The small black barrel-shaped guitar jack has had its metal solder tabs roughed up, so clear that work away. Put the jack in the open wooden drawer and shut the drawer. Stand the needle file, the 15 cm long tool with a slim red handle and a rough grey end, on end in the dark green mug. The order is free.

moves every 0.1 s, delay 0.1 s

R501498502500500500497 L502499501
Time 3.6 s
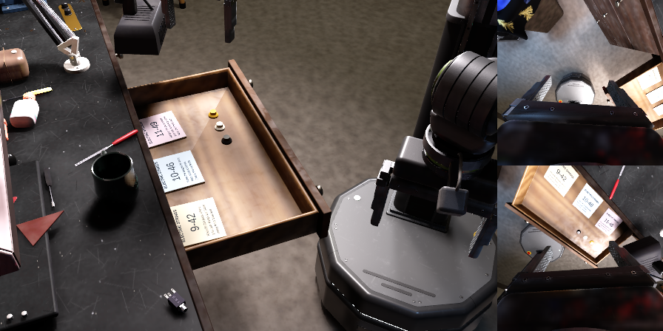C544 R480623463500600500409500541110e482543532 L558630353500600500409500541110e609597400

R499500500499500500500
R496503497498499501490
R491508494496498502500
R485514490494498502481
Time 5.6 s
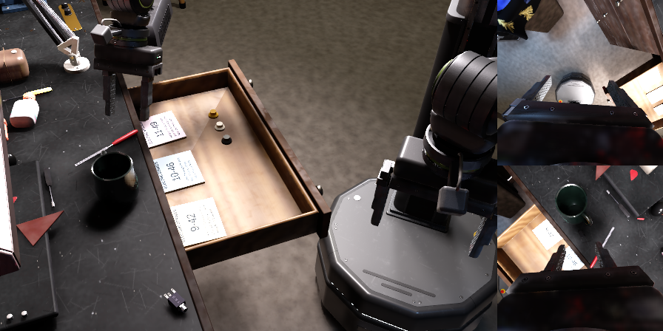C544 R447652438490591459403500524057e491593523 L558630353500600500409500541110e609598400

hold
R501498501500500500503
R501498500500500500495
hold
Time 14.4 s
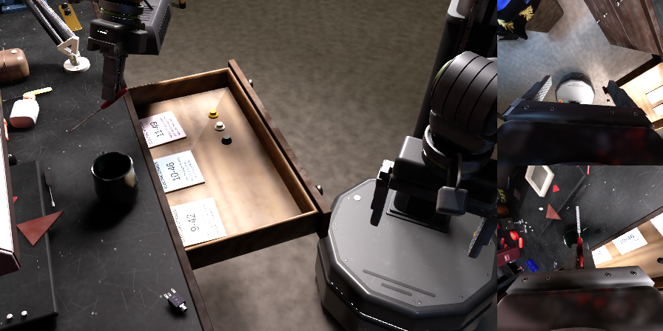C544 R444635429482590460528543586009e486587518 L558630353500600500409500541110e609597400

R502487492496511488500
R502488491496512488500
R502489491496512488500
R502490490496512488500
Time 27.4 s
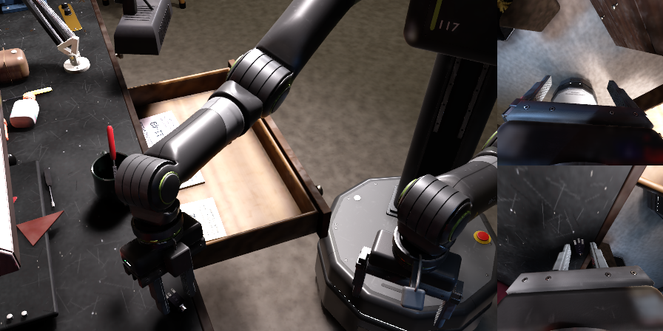C544 R476676356510597479574507567034e508627431 L558672353500600500409500541110e609640400

hold
R501498502500501500495
hold
R501499501500500500495
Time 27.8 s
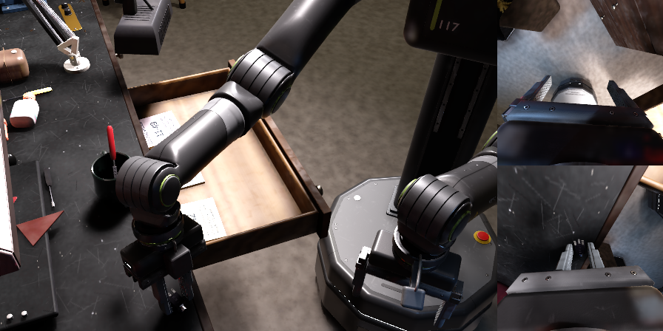C544 R476676356510597479574507566029e508627431 L558672353500600500409500541110e609640400

R502499501
R502498501500500500495
hold
R502498502500500500495
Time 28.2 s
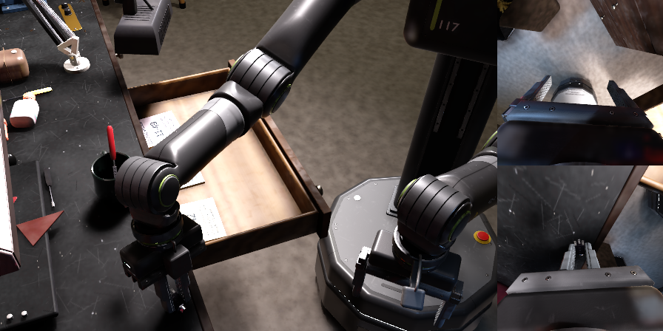C544 R476676356510597479574506567019e508626431 L558672353500600500409500541110e609640400

R502499502
R502500501500500500495
R502499501
L501500500
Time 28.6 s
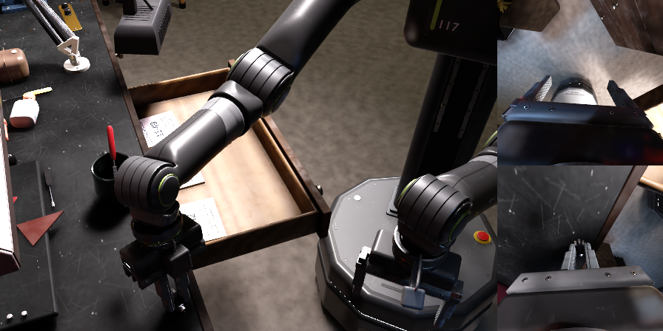C544 R476676356510597479574506567016e508626431 L558672353500600500409500541110e609640400

hold
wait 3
R502499502
hold
hold
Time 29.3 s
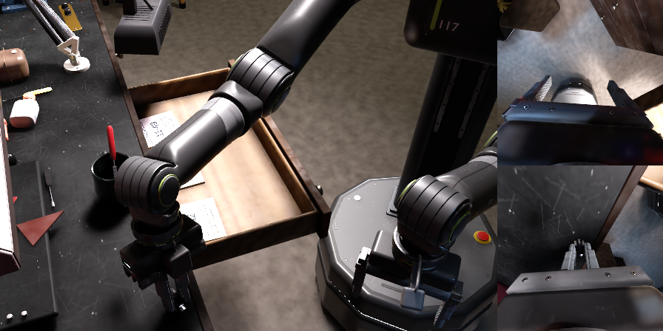C544 R476676356510597479574506567016e508627431 L558672353500600500409500541110e609640400

hold
R502496502e501494498 L501495501e500494497
R502489502e501487498 L501488501e500488497
R501480501e500480497 L501481501e500481497
R502474501e500477497 L502476501e500478497
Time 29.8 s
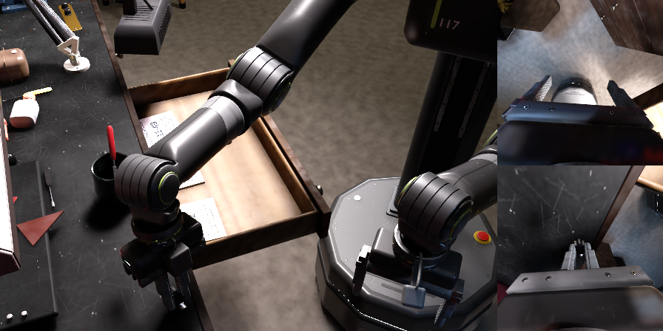C544 R476673356511597479574506567016e508623431 L558669353500600500409500541110e609636400

R502475501e500477497 L502476501e500477497
R502480501e501477497 L501481501e500478497
R502481501e501477497 L501482501e500479497
R502480501e501478497 L501481501e500479497
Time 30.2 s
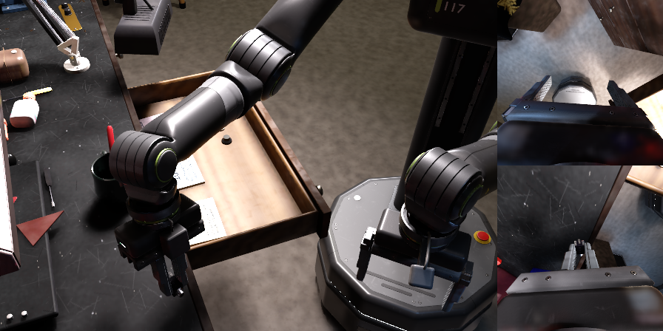C544 R476664356510597479574506567016e507615431 L558659353500600500409500541110e609627400

R502481502e501478497 L502481501e500479497
R502480502e501477497 L502480501e500478497
R502480501e501476497 L502481501e500478497
R502480501e501476497 L501481501e500478497
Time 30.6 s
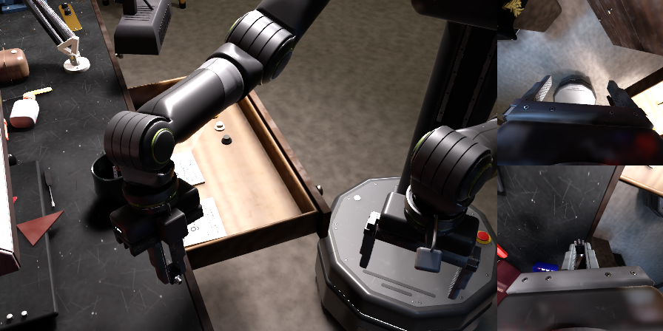C544 R476655356510597479574506567016e507606431 L558651353500600500409500541110e609619400

R502480502e501477497 L501481501e500478497
R502480502e501477497 L501481500e500478497
R501485502e501477497 L502486501e501480498
R501492501 L502493501
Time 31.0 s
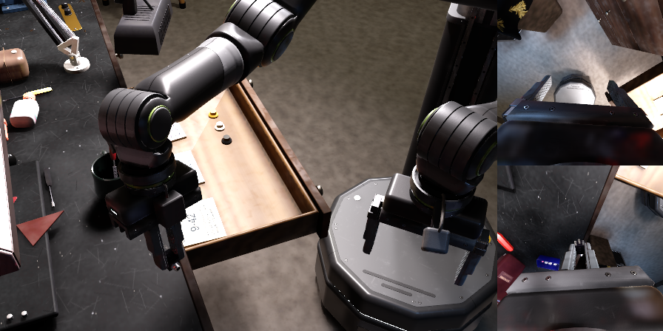C544 R476647356510597479574506567016e508598432 L558643353500600500409500541110e609611400

L502498501
hold
hold
hold
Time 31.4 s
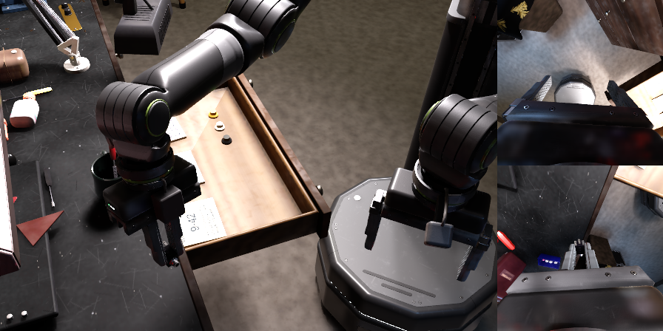C544 R476647356511597479574506567016e508597431 L558642353500600500409500541110e609611400

R505499508499498500500
R508501514499497500500
R511503522500495500500
R514505528501492500500
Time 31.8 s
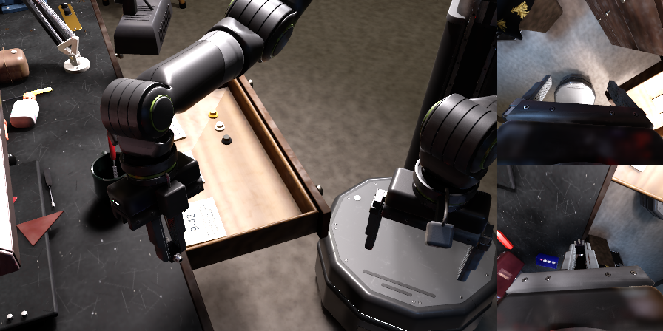C544 R478647360511597479572507569016e507605437 L558642353500600500409500541110e609611400

R516508535501490500500
R516509539501489499500
R516510540501489499500
R517510540500489499500
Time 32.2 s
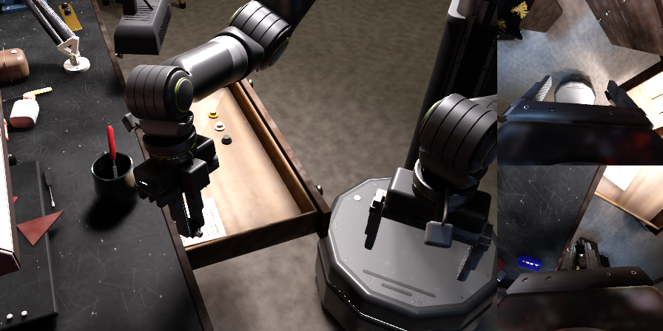C544 R484651375514597482561506579016e507618452 L558642353500600500409500541110e609611400

R517511539500489499500
R515511539501490499500
R515512538501490499500
R515514538501490500500
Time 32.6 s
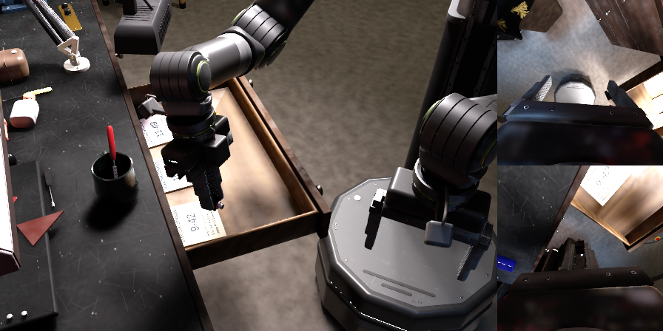C544 R490656392517597484547506588016e507626468 L558642353500600500409500541110e609610400

R514515539501490500500
R513515540501490499500
R514516539501491499500
R513516537501491500500
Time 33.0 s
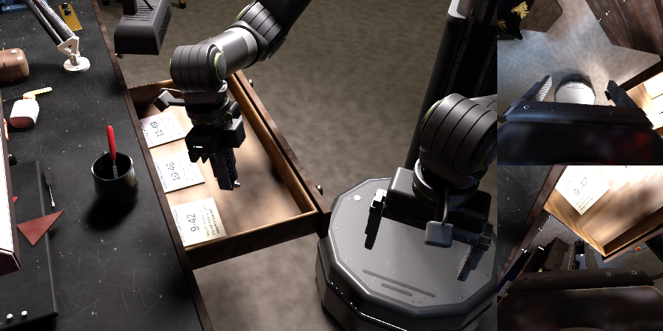C544 R496663410520597488534505594016e509632484 L558642353500600500409500541110e609610400

R513517536501491500500
R513520535501491500500
R511524533500492500500
R510528530500493499500
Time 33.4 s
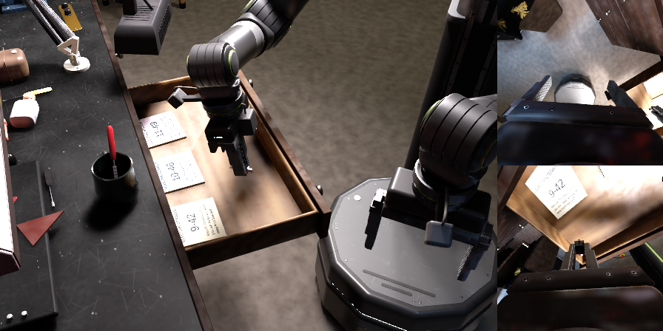C544 R501672425521597492520504598016e514635499 L558642353500600500409500541110e609610400

R508532523501495500500
R507536516501496500500
R505533510500497500500
R503527507
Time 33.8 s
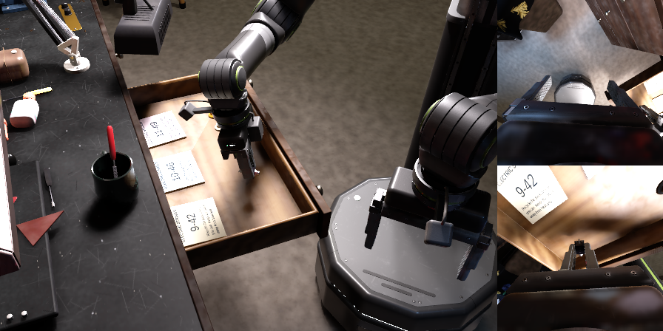C544 R504687434523597494513503599016e521638505 L558642353500600500409500541110e609610400

R502519504500499501500
R502512503
R502508501
R501507501
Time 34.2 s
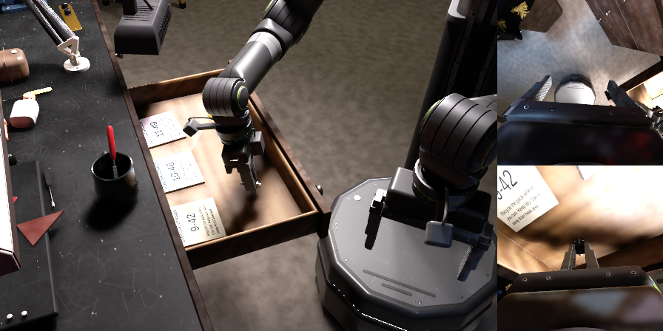C544 R505695436522597495511503599016e524640505 L558642353500600500409500541110e609610400

R500506501
R500504500
R501501500
hold
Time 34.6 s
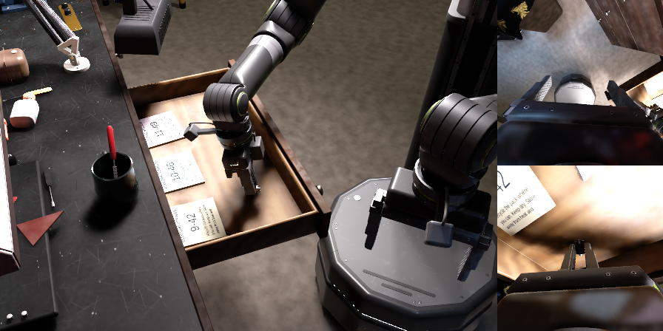C544 R504698436522597495511503599016e524640505 L558642353500600500409500541110e609610400

hold
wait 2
R500499500
hold
hold
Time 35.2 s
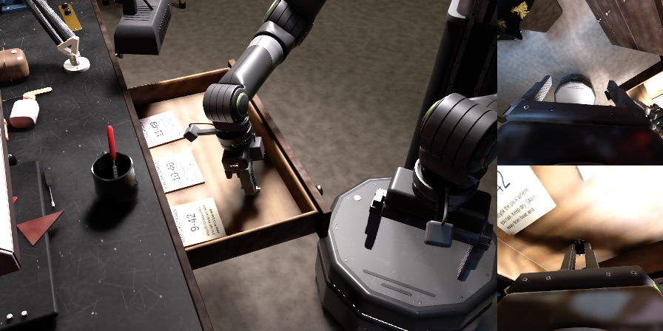C544 R504698436522597495512503599016e524640505 L558642353500600500409500541110e609610400

hold
R501500500
R501500500499500500518
R501500500
R501500501500500500500
hold
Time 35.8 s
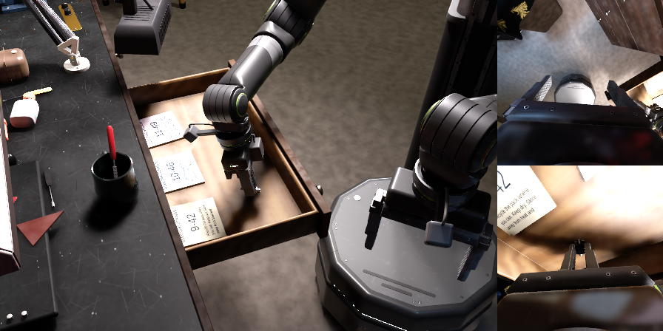C544 R504698436522597494512504599016e524640505 L558642353500600500409500541110e609610400

hold
hold
R501498500
R500494500
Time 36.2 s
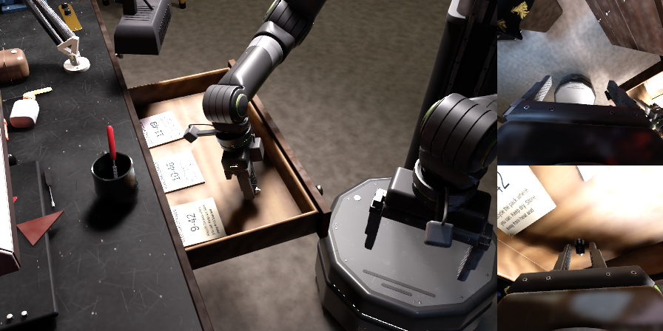C544 R504698436522597494512503599034e524640505 L558642353500600500409500541110e609610400

R499489501
R497482502
R496476503
R498470504501498503500
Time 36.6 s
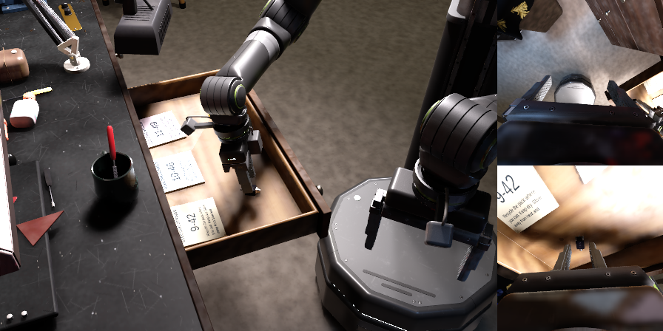C544 R503691436522597494512503599034e521638507 L558642353500600500409500541110e609610400

R500468506501495506500
R502473507501494507500
R502480507502494508500
R501486505501496506500
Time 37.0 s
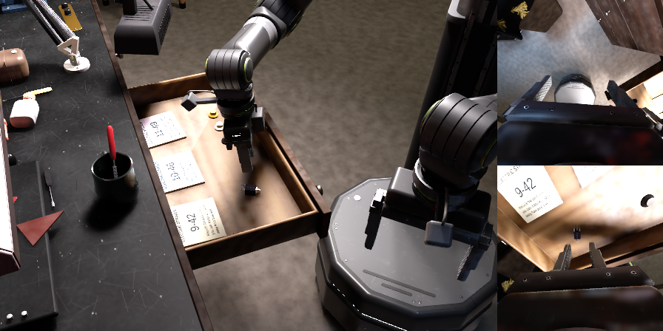C544 R503680439512599497503502600034e519637509 L558642353500600500409500541110e609610400

R501491503501497503500
R501496502
R501498501500500501500
R501499501
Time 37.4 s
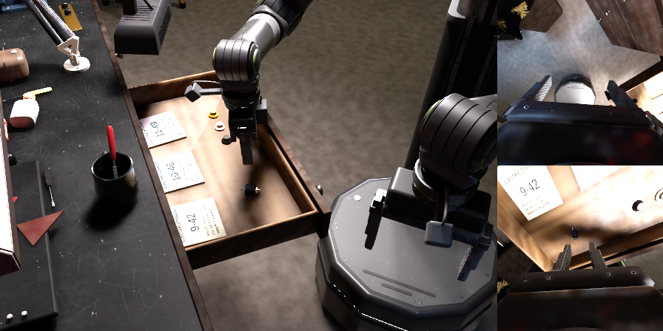C544 R503677440509600498501502600034e519637509 L558642353500600500409500541110e609610400

hold
R502499501500500500497
R504498504500499501500
R507497507500497503495
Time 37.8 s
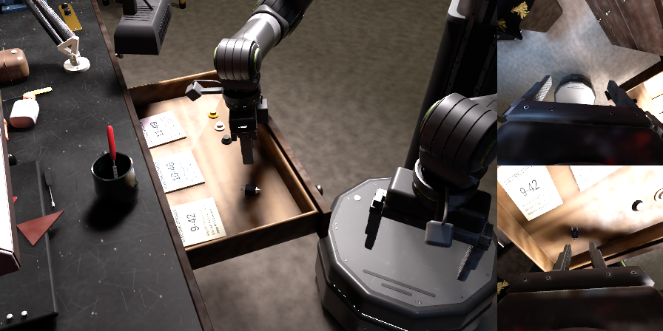C544 R503677440508600498500502600034e520637510 L558642353500600500409500541110e609610400

R513496514500496505500
R517495520500495507495
R519496525500493508500
R520497528500492509495
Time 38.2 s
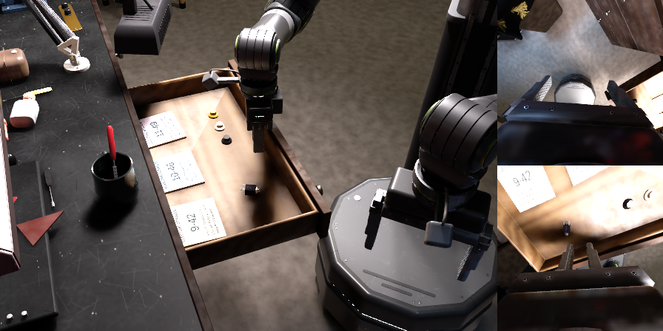C544 R510676448499600498492501600024e529639518 L558642353500600500409500541110e609610400

R521497530500492510500
R520498530500492510495
R518500530499491510500
R516502531498491510496
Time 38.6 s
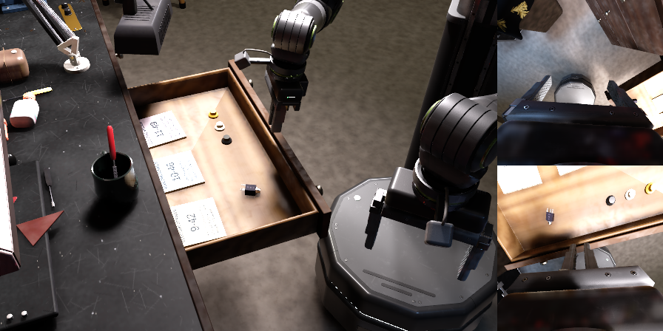C544 R518675462484599496479500598014e548640531 L558642353500600500409500541110e609610400

R515505532498492510500
R515508530497492510497
R512516524497493510500
R507524518498495508497
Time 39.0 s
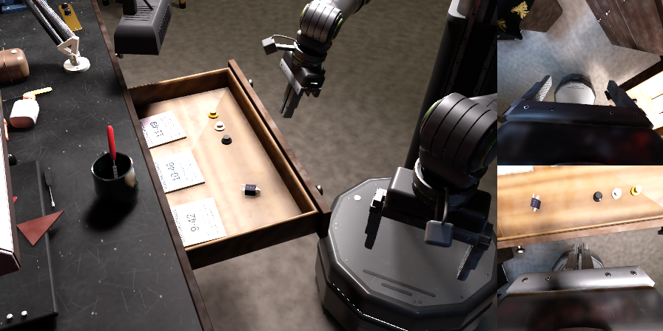C544 R524679474470595490467500594005e573632545 L558642353500600500409500541110e609610400

R503527511498497505500
R501525506499499503500
R500518503499500502500
R501511502
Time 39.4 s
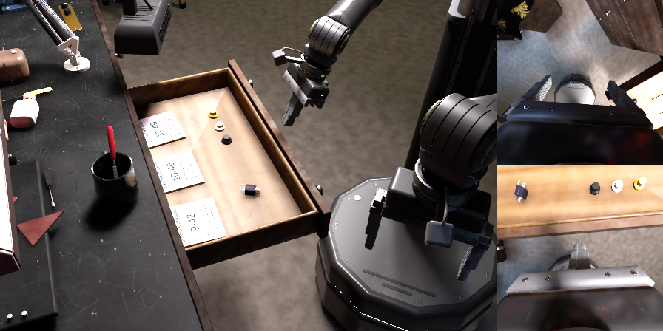C544 R524690477465593487464500593000e581629547 L558642353500600500409500541110e609610400

R502505501
hold
hold
R495501498500500501500
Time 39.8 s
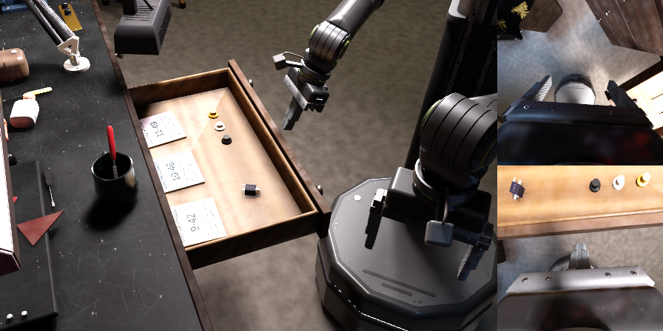C544 R524692478465593487465500594000e581629547 L558642353500600500409500541110e609610400

R490502497499500502500
R488503496499500502500
R487503495499500502500
R486502495499500503500
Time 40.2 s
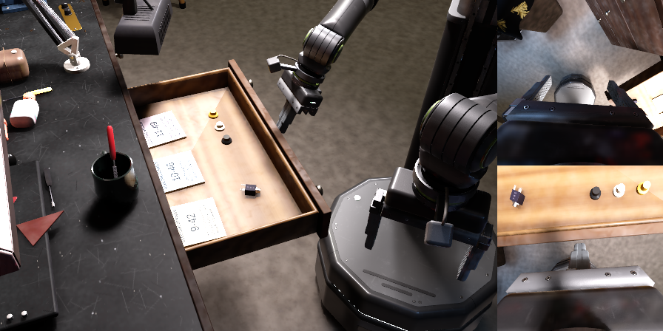C544 R519693476463592486465500594000e575631546 L558642353500600500409500541110e609610400

R485501495499500503500
R483500493499500503500
R481500493499500503500
R479500492499500504500
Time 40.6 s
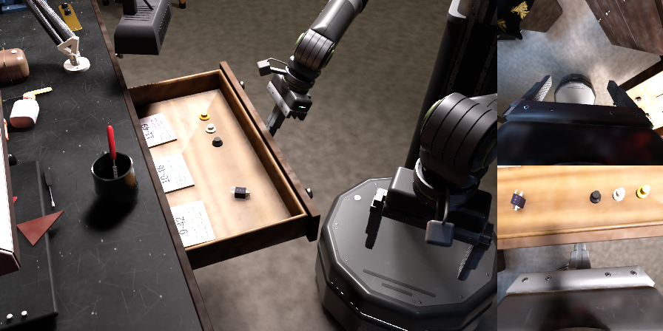C544 R511694473459590484465500594000e567632546 L558642353500600500409500541110e609610400

R477500491499500504500
R475500491498500504500
R474500490498500505500
R474499490498500505500
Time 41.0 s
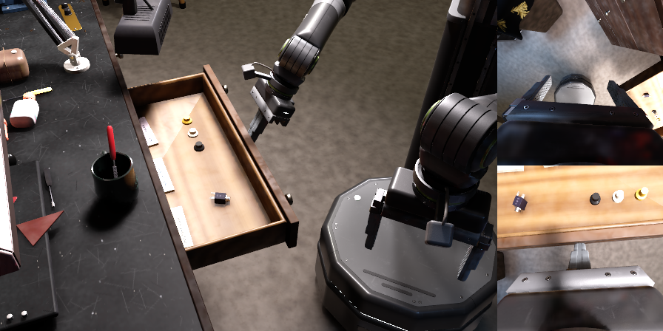C544 R500694469453587482465500594000e557634543 L558642353500600500409500541110e609610400

R474499490498500505500
R473499490498499505500
R472499490498500505500
R473499490498500505500
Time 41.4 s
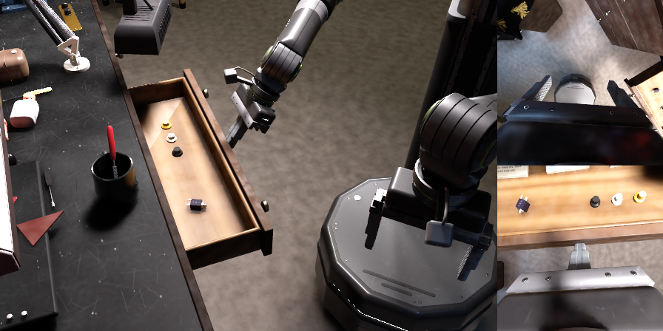C544 R488694464448583480464500593000e547634541 L558642353500600500409500541110e609610400

R474498490498500505500
R474498490498500505500
R474498490499500505500
R474498490499500505500
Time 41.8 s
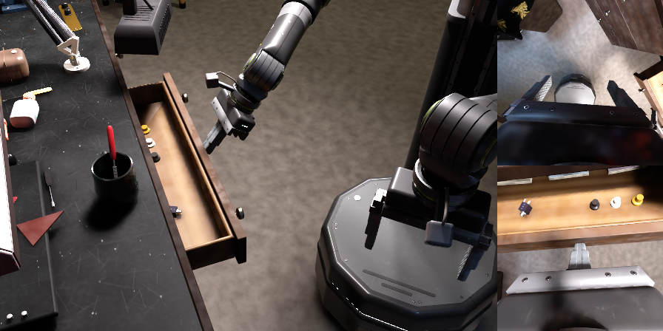C544 R476694460442578478464500593000e539635536 L558642353500600500409500541110e609610400

R474499490498500505500
R475499490498500505500
R478499491498500504500
R479499492499500504500
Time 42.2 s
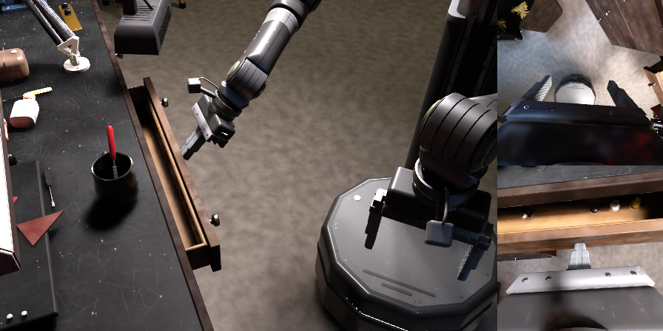C544 R465694455437574476464500593000e532635532 L558642353500600500409500541110e609610400

R481499493499500504500
R483499494499500503500
R485499495499500503500
R487499496499500503500
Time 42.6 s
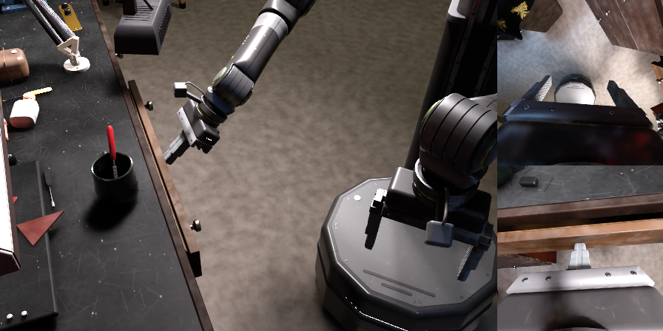C544 R457694452433570475464500593000e528635528 L558642353500600500409500541110e609610400

R489499496499500502500
R491499496499500502500
R492499497
R494499497499500501500
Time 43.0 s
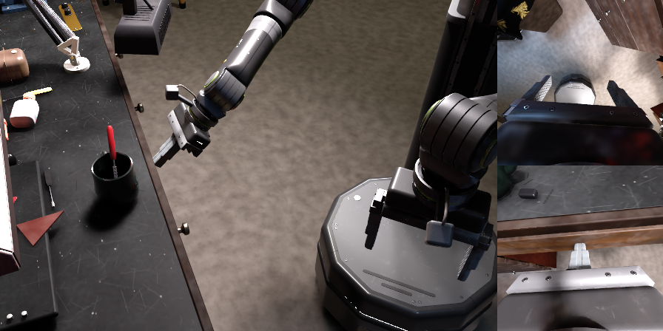C544 R453694451432569474464500593000e526635525 L558642353500600500409500541110e609610400

R492499497
R491499497500500502500
R490499497
hold
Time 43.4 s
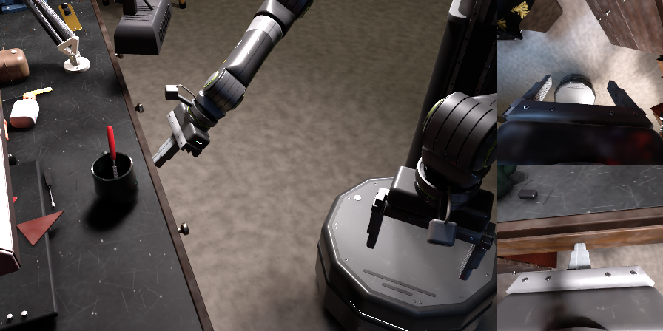C544 R453694451432568474465500594000e526635525 L559642353500600500409500541110e609610400

hold
R493499498
R498499500
R507498503
R516496507
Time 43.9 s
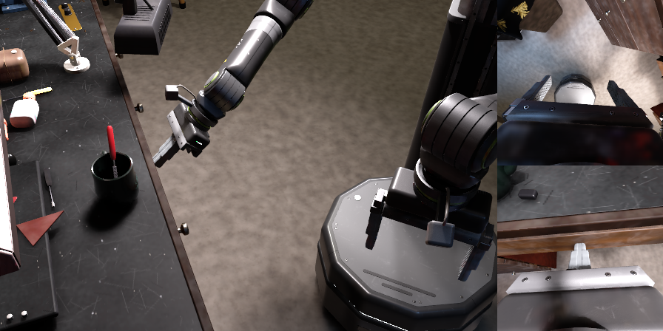C544 R453694451431568474464500593000e527635526 L558642352500600500409500541110e609610400

R526495510500500500500
R530493511500500499514
R529490511501500498500
R527489510502500496540
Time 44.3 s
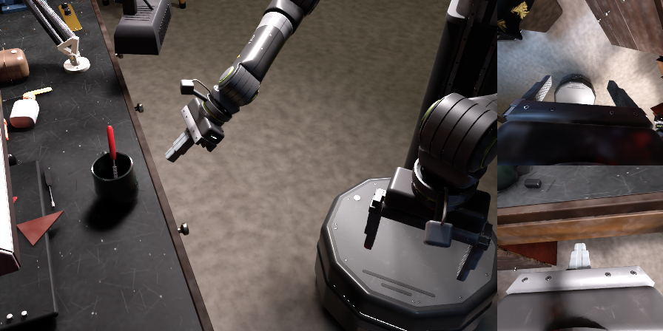C544 R463692455432569474464500593000e534635533 L558642353500600500409500541110e609610400

R525488509502500495500 L500500500
R523486509502500495540
R522482509502500494540
R521480508502500494540
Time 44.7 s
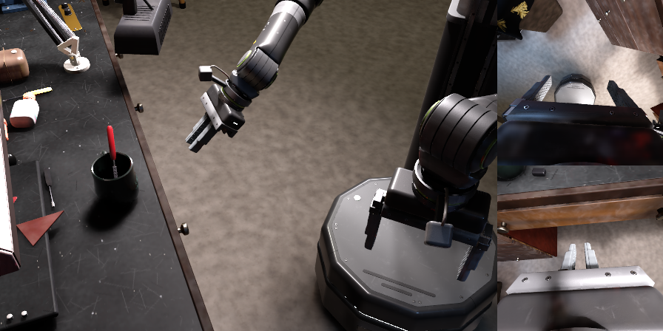C544 R474686459437574476464500593031e537633539 L558642353500600500409500541110e609610400

R519483507502500494540
R516486506502500495540
R511490504502500496540
R507493502501500498529
